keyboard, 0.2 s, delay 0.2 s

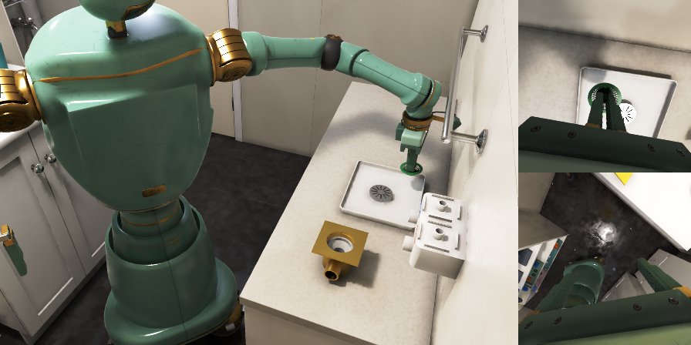R -439 551 420, 0 100 0, -90 0 -44, 110. L 394 700 897, 10 99 -4, -46 1 -89, 8. Camera 781, 0 63 78, 100 1 0

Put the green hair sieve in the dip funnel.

L> a2 r3 s2 x7
